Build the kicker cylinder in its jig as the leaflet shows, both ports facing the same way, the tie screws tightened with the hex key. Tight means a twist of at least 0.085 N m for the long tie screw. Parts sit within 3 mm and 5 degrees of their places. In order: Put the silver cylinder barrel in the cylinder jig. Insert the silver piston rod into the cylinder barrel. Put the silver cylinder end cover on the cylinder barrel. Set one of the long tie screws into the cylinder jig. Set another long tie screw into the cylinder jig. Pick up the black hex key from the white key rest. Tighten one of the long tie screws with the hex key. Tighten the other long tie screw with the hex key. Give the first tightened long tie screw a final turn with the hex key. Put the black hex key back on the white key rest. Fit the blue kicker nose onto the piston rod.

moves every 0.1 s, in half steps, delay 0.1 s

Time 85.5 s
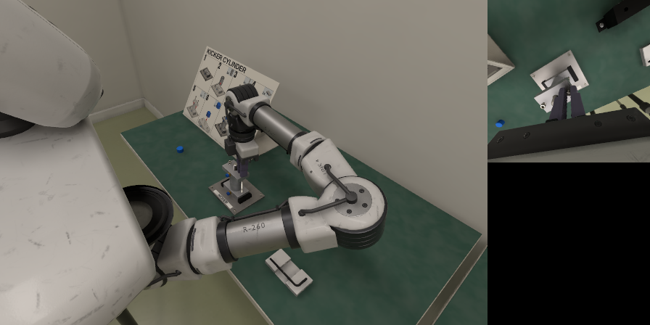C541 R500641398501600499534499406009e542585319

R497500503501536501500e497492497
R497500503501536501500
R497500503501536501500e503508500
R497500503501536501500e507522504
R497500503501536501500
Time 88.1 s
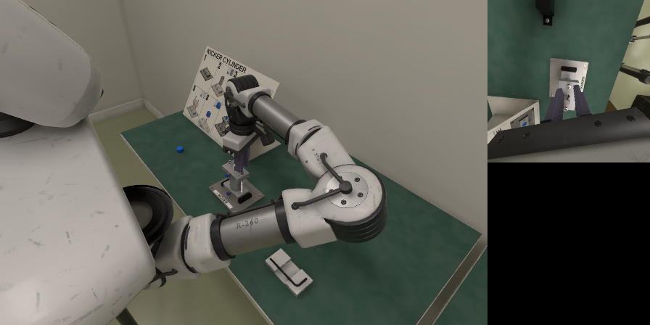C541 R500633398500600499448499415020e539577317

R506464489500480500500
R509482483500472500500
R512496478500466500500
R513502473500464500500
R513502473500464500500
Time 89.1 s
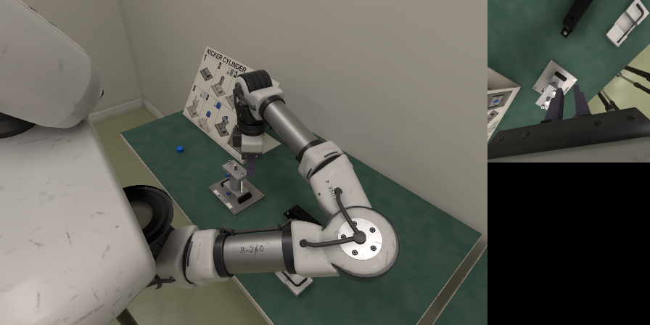C541 R506627386500600500503500400020e541586306

R515500475499464499500e494498470
R513500473500466500500e494502467
R512500475500466500500e492500466
R512500475500464500500e489496466
R512500475500464500500e491502467
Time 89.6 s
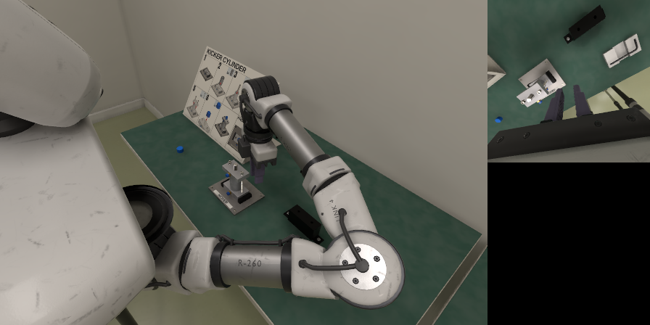C541 R510627379500600500536500407020e540588297

R512500475500464500500e491502467
R513500476500466500500e488496467
R515500475500466500500e489504469
R513500473500464500500e488504467
R513500473500464500500e485498467
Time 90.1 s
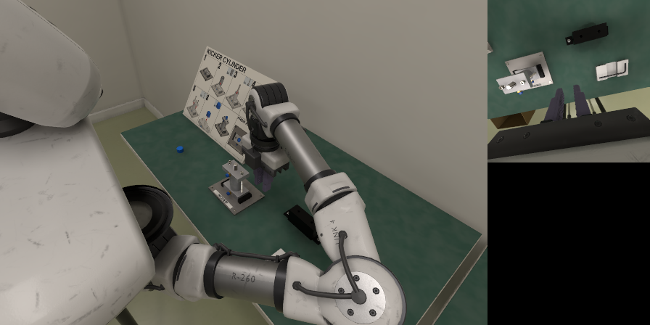C541 R513627372500600500565500424020e538588288

R513500473500466500500e488504470
R513502473500466500500e487506469
R515504475503466500500e484506463
R513504476508468500500e484522452
R510508476517470500500e479538443
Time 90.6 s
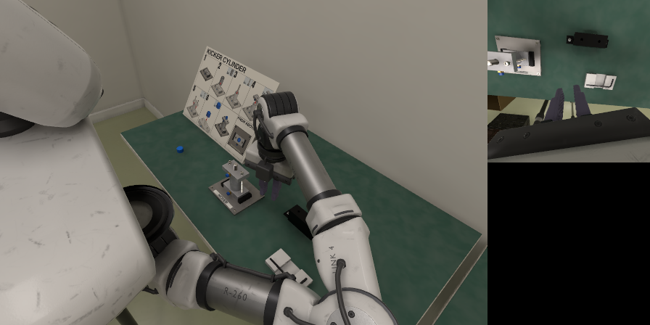C541 R517628365500600502586501449020e534589279

R509512475521470502500e476556437
R509514475521472502503e478570446
R509516478520472500500
R509514478520472500500
R509514478521470502500
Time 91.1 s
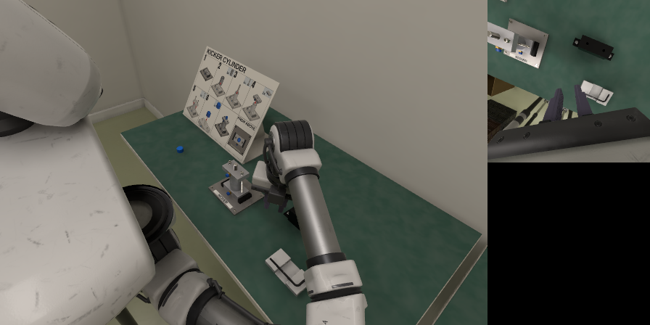C541 R519631359496598520597509476023e528605264

R509512478521470502500
R508512476518472502500e464560462
R506512475518472502500e457544461
R506512475521472502500e457552469
R509512475521472502500
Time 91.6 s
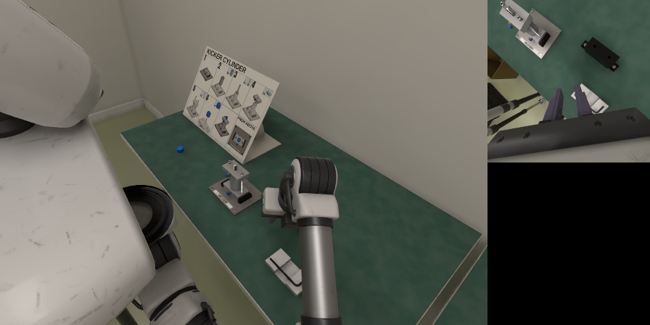C541 R521634352487592537599512505023e519624254

R509514475521470502500
R508514476520470500503e468554489
R508512476520472500500e468542489
R506510475518472502500e469532488
R506512475518470502500e469522485
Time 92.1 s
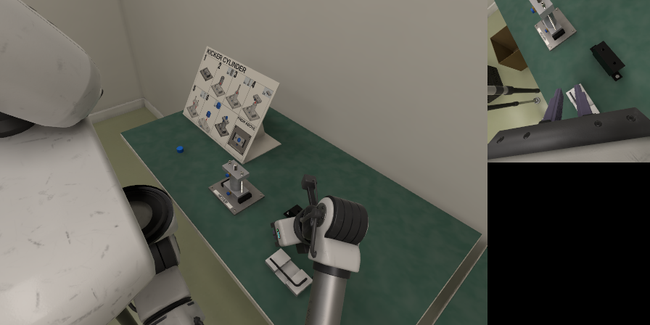C541 R523638345474583549594510534023e509640250

R508512473521470502500e468514484
R506512472521472502500e469510485
R506516475520472500500e473510487
R506530480516478502500e476506487
R503544486510484502500e475508488
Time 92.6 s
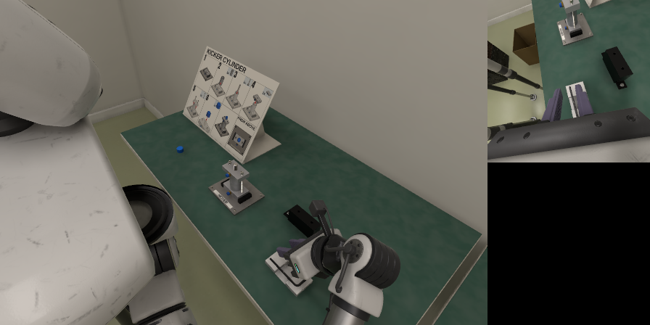C541 R525642338459573555581502559026e501645246

R500552492e476514492
R500552494501498499500
R500546497
R500534500
R500522500
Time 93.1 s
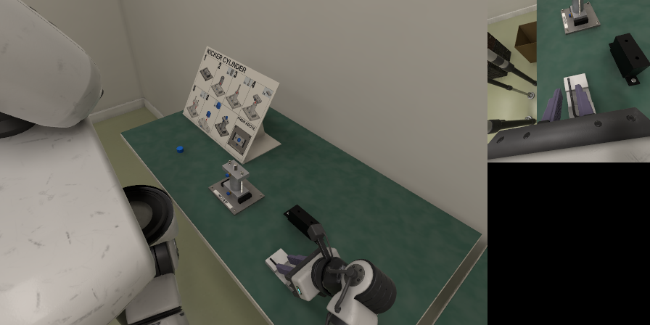C541 R525655337455570555578500563026e494650245

R500514500
R500508500
hold
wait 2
R501500499
R501502499
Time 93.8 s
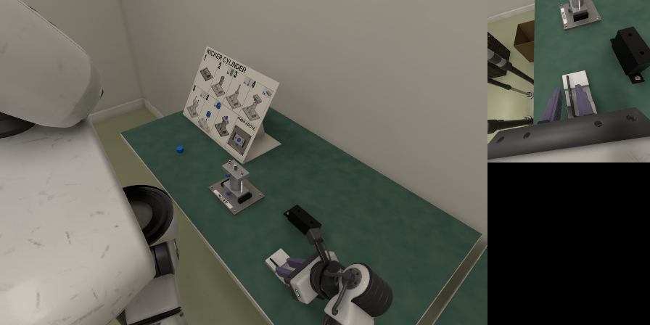C541 R525658337456571555578500563026e493652245

R500504500500500500497
R500506500500500500497
R501508499500500500496
R503508497
R501510499
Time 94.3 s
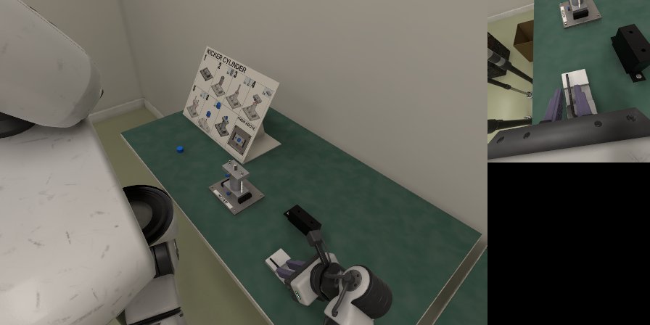C541 R526659336456571555578500563022e493653245

R501510499
R499510499500500500497
R499510499
R500510500
R500510500
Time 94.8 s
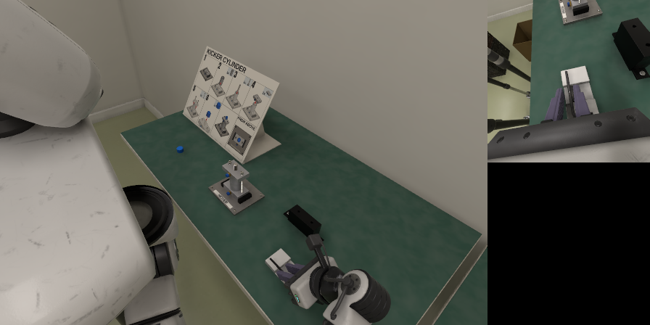C541 R526662336456571555578500563019e491654246

R500510500
R500508500
R500506500500500500497
Re499486493
R500502500
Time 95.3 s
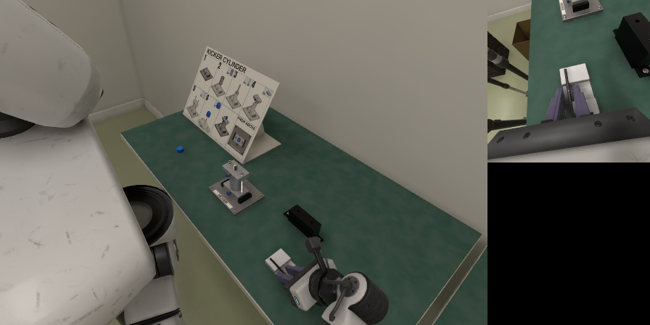C541 R526664336456571555578500563019e491656246

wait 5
R500500500500500500496
hold
R500500500500500500493
hold
hold
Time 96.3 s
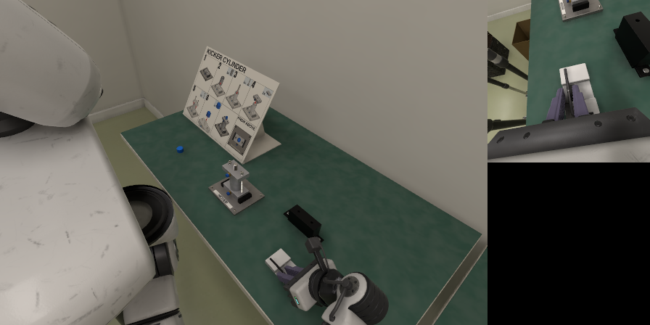C541 R526664336456571555578500563010e490654245

hold
R500500500500500500493
hold
hold
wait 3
R500488500
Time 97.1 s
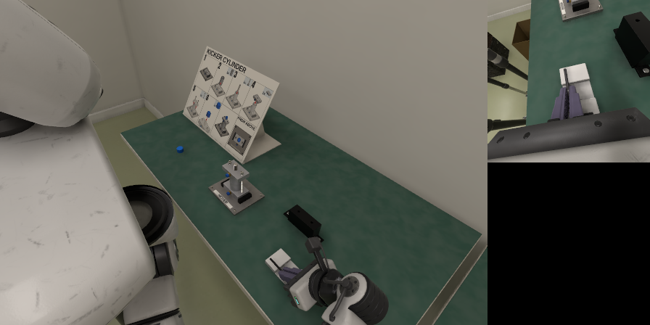C541 R526664336456571555578500563005e490654245

R500472500
R500456500
R499444501
R501438504499500499500
R506438506493500496500
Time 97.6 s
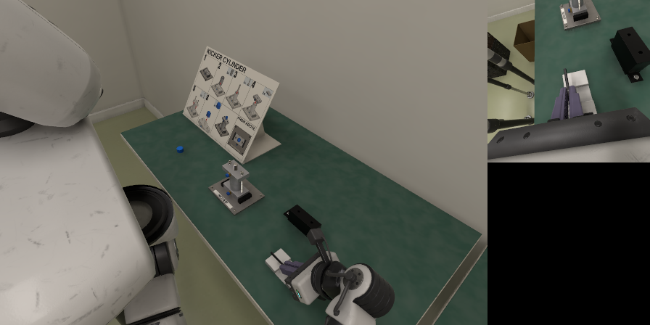C541 R526655336456571555578500563005e494649244

R510448513486500488500e541432497
R512462519481500483500
R515472522475500480500
R515474522475500480500
R516474523475500480500
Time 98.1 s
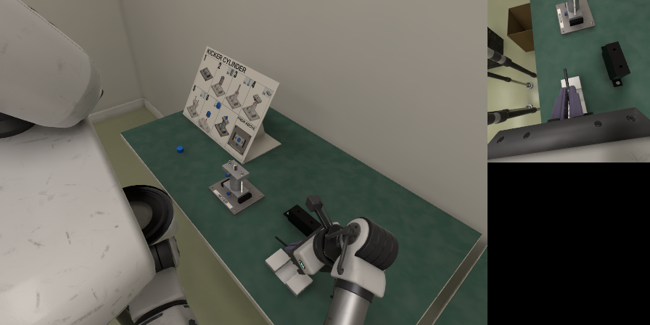C541 R528643340465583543578500563005e505631245

R516476523475500480500
R516476523474500478500
R516474523475500477500
R515474524476500478500
R515474524475500480500
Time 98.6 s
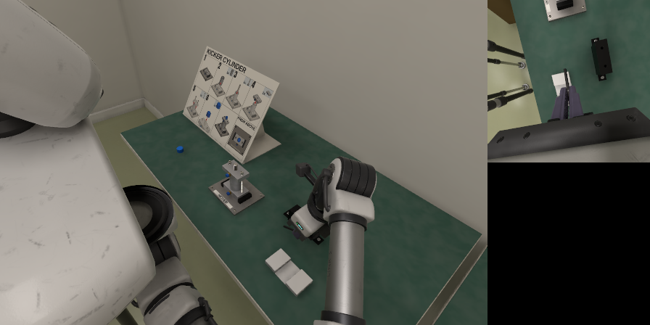C541 R533636346483596521578500563005e518610252

R517476520475500480500e520406544
R517480520475500480500e515410544
R517488520475500477500e517426553
R517496520475500477500e519438557
R517502520475500480500
